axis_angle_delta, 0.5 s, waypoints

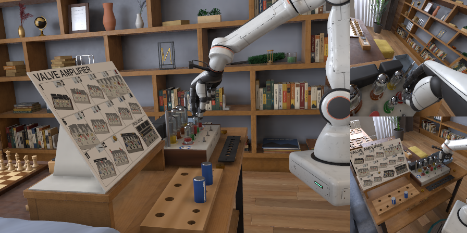R 461 -343 904, 12 -2 -99, 18 -98 4, 13, tips 21 49 176, 34 82 178, 8 83 178, -15 61 80, -31 60 72. Base. Camera 700 1028 1178, -10 -98 -20, -99 12 -6

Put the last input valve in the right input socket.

position: 0.0 0.0 -0.9; rotation: -0.22 0.92 -0.34 0.2; gripper: 0.0; thumb: 0.4 2.8 -1.0; index: -0.2 -1.4 -0.5; middle: 0.0 -1.3 -0.6; ring: 0.0 0.0 0.0; little: 0.1 -0.1 0.0
base: 0.0 0.0 0.0
